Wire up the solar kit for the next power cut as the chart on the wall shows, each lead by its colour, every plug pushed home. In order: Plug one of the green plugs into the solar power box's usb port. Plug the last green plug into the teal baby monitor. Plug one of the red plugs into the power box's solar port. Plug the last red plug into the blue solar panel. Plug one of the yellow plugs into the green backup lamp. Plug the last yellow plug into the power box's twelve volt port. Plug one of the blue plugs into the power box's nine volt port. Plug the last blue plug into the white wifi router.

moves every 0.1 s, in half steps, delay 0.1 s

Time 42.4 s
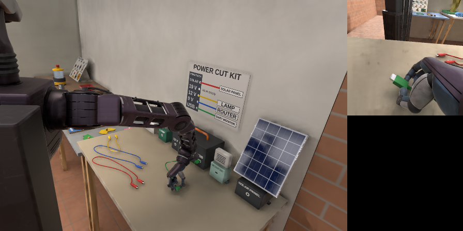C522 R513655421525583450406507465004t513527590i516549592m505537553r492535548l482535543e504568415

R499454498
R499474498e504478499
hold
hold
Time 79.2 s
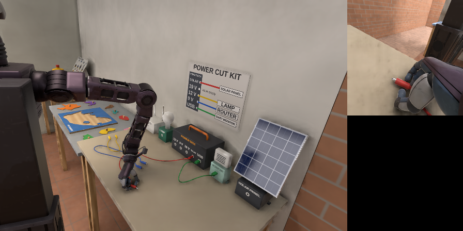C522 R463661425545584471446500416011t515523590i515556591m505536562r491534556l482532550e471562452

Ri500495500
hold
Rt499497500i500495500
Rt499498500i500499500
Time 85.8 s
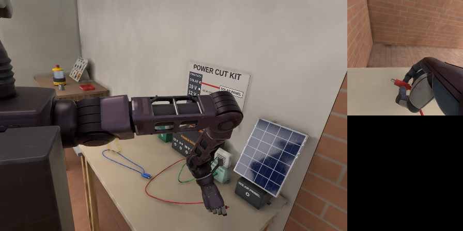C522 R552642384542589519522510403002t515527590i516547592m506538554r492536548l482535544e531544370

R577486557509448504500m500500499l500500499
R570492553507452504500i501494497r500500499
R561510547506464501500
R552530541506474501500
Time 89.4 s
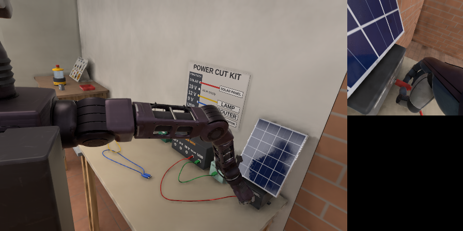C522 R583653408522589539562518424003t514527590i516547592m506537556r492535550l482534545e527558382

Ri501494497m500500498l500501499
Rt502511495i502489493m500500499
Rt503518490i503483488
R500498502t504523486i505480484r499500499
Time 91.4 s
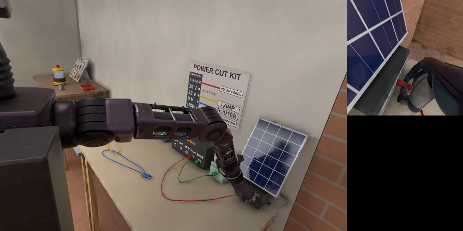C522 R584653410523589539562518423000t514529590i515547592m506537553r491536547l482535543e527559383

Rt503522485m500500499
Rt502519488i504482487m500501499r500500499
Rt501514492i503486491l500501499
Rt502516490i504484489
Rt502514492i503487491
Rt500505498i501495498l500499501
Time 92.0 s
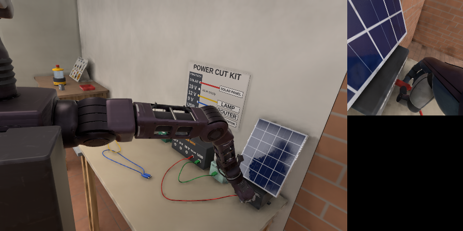C522 R584653410522589539562518424001t515529590i515547592m506538552r492536547l482536542e527558383

Rt500499500i500501500
Rt500497500i500503500
Rt500495500i499505500
Rt500493500i499509499m500499504r500498502l501499502
R496498499t499495500i499507499m500498506r500498505l501499505
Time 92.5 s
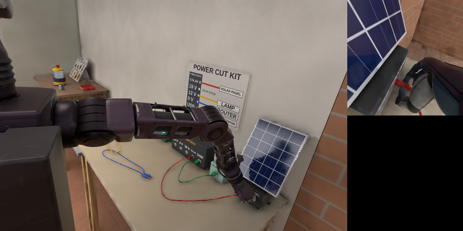C522 R584653409522589539562518424007t515524591i515551592m506538552r492536547l481535543e527558382

Rt499500500i500503500m499500506r500499504l501498505
Rt500502500m499500505r500498503l500500502
Ri500499500m500500504r500499504l500500501
Rm500499503l500500501
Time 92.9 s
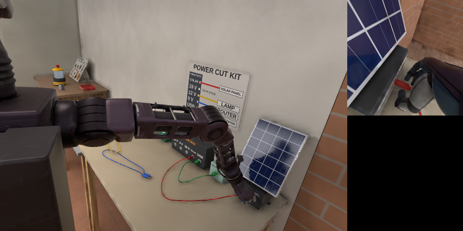C522 R583653409522589539562518424011t514523591i515556592m505537560r492534552l482533547e527558382

Rr500501503l501499502
Rm500500501r500500501l500500501
Rr500500501l500500501
R495490497l500500501
R490476491
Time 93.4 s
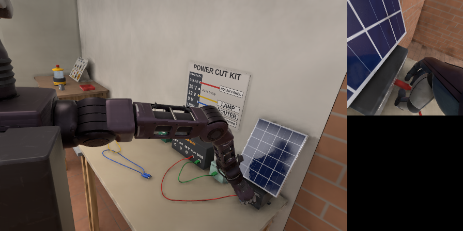C522 R583653409522589539562518424010t515523591i514555592m505537562r492533555l482533549e527558382

R480462479502500500500
R467452467505498503500
R452452458511494505500i500501500e519434428
R439458455517492508500
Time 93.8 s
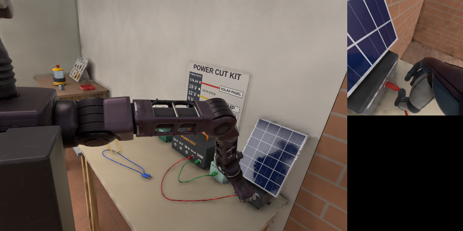C522 R580645405521589541562520424010t515523591i514555592m505537562r492533555l482533550e530550376

R433470453520492511500t500499500
R436478458520492513500
R448484467516492510500
R462488477513494507500
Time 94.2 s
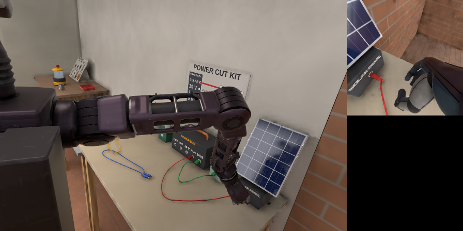C522 R568640397513584553565533431011t515523591i514556592m505537562r492533555l482533550e532539362

R477492486
R487496495503498503500
hold
hold
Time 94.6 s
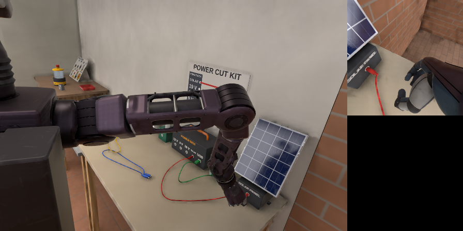C522 R564638394510582557565538434011t515522591i514556592m505537562r492533555l482533550e532536356

hold
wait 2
B502501500
B509503500
B520506501
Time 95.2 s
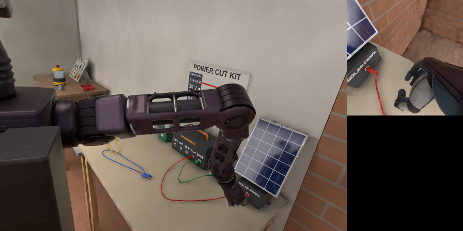C522 R564638394510582557565538435011t515522591i514556592m505537562r492533555l482533550e532536356

B531510501
B540513501
B548516501
B555518502
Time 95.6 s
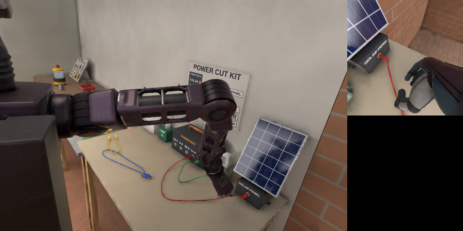C522 R554638407509582557565538435011t515522591i514556592m505537562r492533555l482533550e524536367

B559520502
B563521502
B565521501
B564521501
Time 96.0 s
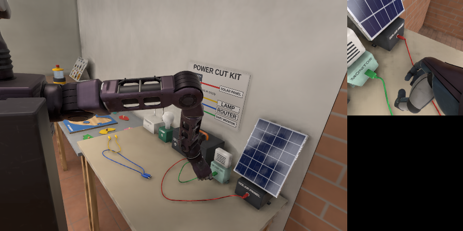C522 R537638429509582557566538435011t515522591i514556592m505537562r492533555l482533550e508536388

B562521502
B557519502
B552517501
B546515501
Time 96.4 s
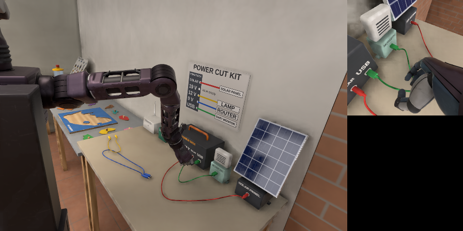C522 R520638452509582557566538435011t515522591i514556592m505537562r492533555l482533550e491536411

B537512501
B527509501
B516505501
hold
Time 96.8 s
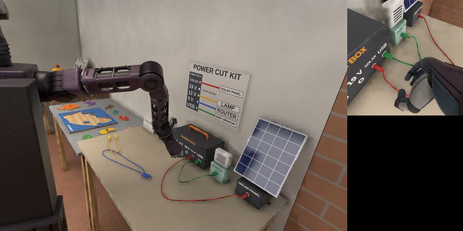C522 R511638465509582557566538435011t515522591i514556592m505537562r492533555l482533550e480536425

hold
hold
hold
hold
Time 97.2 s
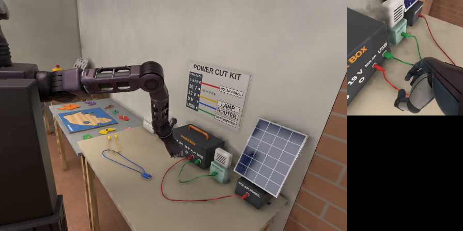C522 R511638464509582557566538436011t515522591i514556592m505537562r492533555l482533550e479536426

hold
hold
hold
R486498509500498500500
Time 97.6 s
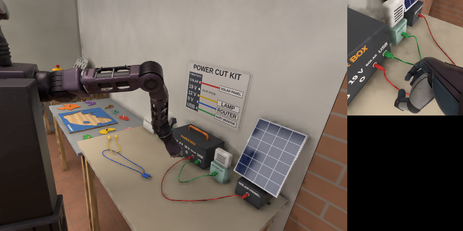C522 R511638465509582557566538436011t515522591i514556592m505537562r492533555l482533550e479536426

R471498518501496502500
R451498532503492503500
R434498544503488505500
R417500554505486505500
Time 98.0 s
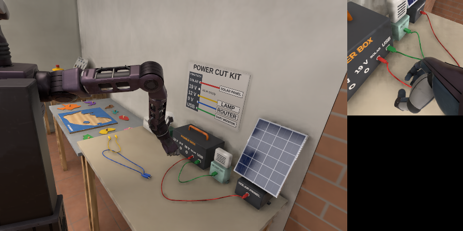C522 R505638469505581558568540438011t515522591i514556592m505537562r492533555l482533550e479536426

R405502562505484505500
R400504567505482505500
R398504566505478505500
R398504568505476503500
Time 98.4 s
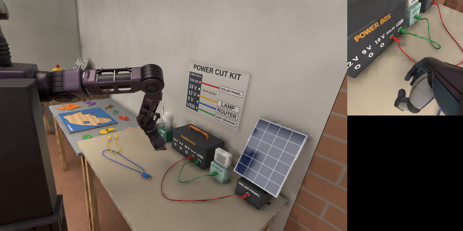C522 R486639480496579561573544448011t515522591i514556592m505537562r492533555l482533550e479539430

R400506567504474501500
R400508567503472497500
R398510568504468493500
R398512568503464488500
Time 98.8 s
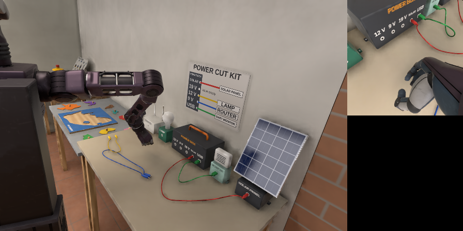C522 R467640493485578561581545463011t515522591i514556592m505537562r492533555l482533550e479545439

R400516567502460484500
R400520565503456478500
R401524563502452476500
R403524563502452474500
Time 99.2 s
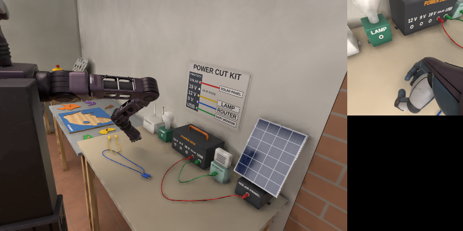C522 R448643506478579557593535488011t515522591i514556592m505537562r492533555l482533550e474555454

R407522562502452474500e450550572
R417520554504456476500
R427516548503462478500
R440514537502470482500
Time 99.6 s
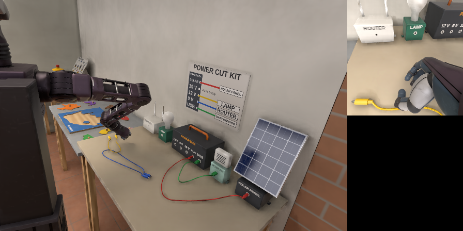C522 R431648517475583550597518518011t515522591i514556592m505537562r492533555l482533550e464566468

R449512531501476486500
R464508522500482490500
R474506514499486494500
R486502507
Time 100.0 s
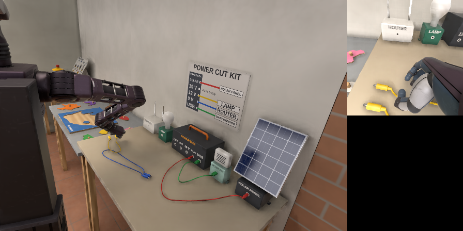C522 R422650523475585547594510533011t515522591i514556592m505537562r492533555l482533550e457570474

hold
hold
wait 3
R502500499
hold
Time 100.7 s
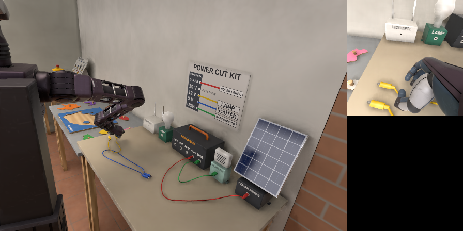C522 R421651524474585546593509535011t515522591i514556592m505537562r492533555l482533550e456571475

R500500498
hold
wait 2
R496504509500498500500
R495512521
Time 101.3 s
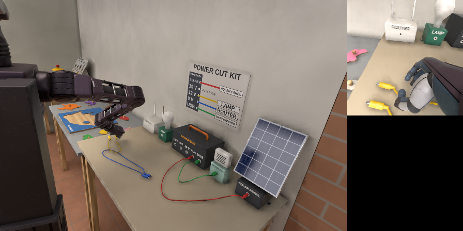C522 R421651524474585546593509535011t515522591i514556592m505537562r492533555l482533550e456571475

R492520533500496500500
R491526537500494500500
R490530535
R492532525502496500500
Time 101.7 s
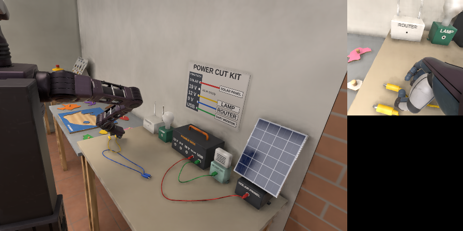C522 R420655530473585545592509538011t515522591i514556592m505537562r492533555l482533550e453573477

R494530515
R496524507
R498514501
hold
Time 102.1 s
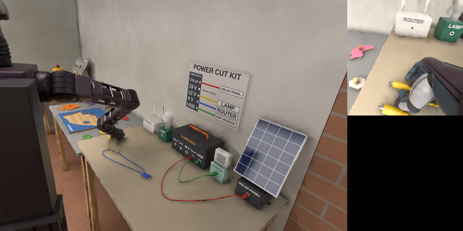C522 R419661533472585545592509539011t515522591i514556592m505537562r492533555l482533550e449577479

R499502498
hold
hold
Rt500505500i500496501
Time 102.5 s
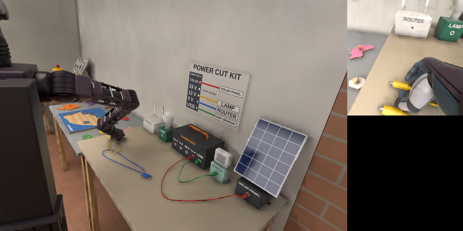C522 R419661533472584546592509539011t515522591i515556591m505537562r492533555l482533550e449577479

hold
Ri500496501
Ri500495500
Rt500501500i501495500
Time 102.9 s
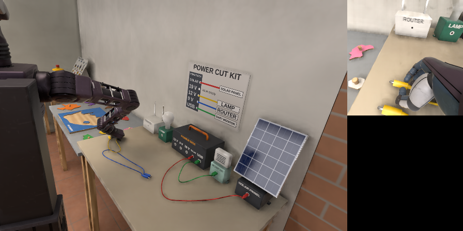C522 R419661533472584546592509539005t515527591i515552592m505537562r492533555l482533550e449577479

Rt500497500i501495500
Rt500498500i500499500
Rt500502498i500499499m500500499r500500499
Rt500506497i500497497m500500497r500500498l500500498
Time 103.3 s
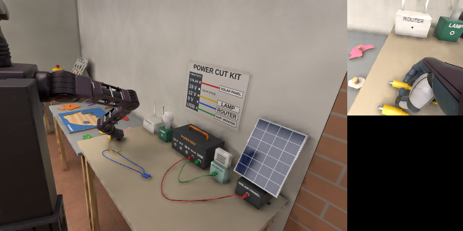C522 R419661533472584546592509539005t515525591i516548591m505537562r492533555l482533550e449577479

Rt501506497i501495497r500500497l501500498
Rm500500497
Rt500503499i500496499m500500497r500500498l501501498
Rt500502500i500498500r500500498l500500498
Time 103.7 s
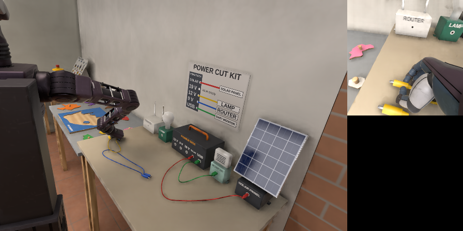C522 R419661533472585545592509539002t515527589i516547590m505537559r492533553l483533548e449577479

Rm500500497r500500498l500500498
Rr500501498l500501499
R498496500m500500499l500501499
R498486500
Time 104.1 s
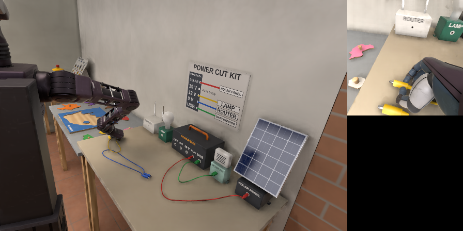C522 R419661533472585545592509539002t515527590i515548591m505537556r492534550l482533546e449577479

R498474500
R500454500
R498442500e519464498
R500442500
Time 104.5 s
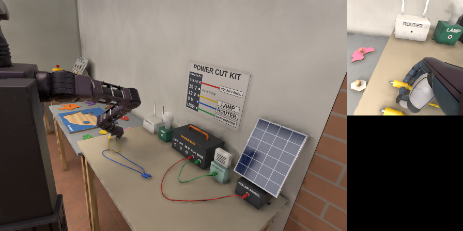C522 R419655533472585545592509539003t515527590i515548591m505537556r492534550l482534545e451575479

R499456498t500504499i501496499r500501500
R499474498t500503499
hold
hold
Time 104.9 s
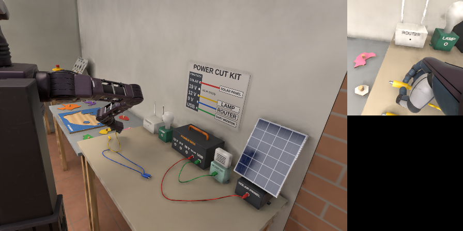C522 R419648533472585545592509539002t515527590i516547592m505537556r492535550l482534545e454569478

hold
R507498497500506500500
R515496495500512502500
R529492492500520502500
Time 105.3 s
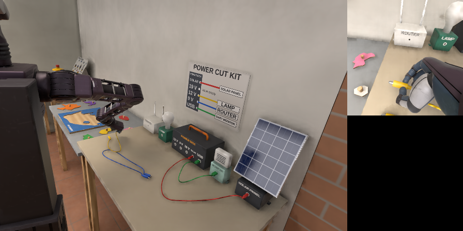C522 R420648533473585546592510537002t515527590i516547592m505537556r492535550l482534545e454569478

R540490489501528504500
R551488485501538506500
R562486482501544506500
R573486480500552508500
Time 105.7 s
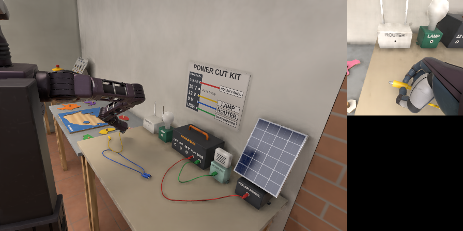C522 R428646531480584551598513517002t515527590i516547592m505537556r492535550l482534545e456568476

R583486481502558509500
R585490479502560509500
R585494479504560509500t500504499i500496498
R585502479504560509500i500497498
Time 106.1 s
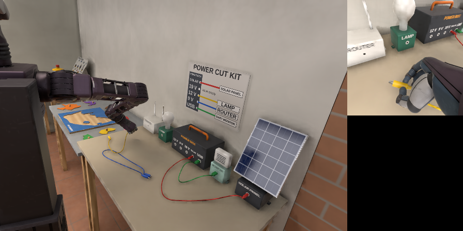C522 R445644528496582557596519480002t515527590i516547592m505537556r492535550l482534545e461566472

R585508481504560507500
R583516481506560508500t501504498i501496497r500500499
R580520482507560506500t501505498m500500499l500501499
R576522481507554506500t501506497i501495497m500501498r499501498
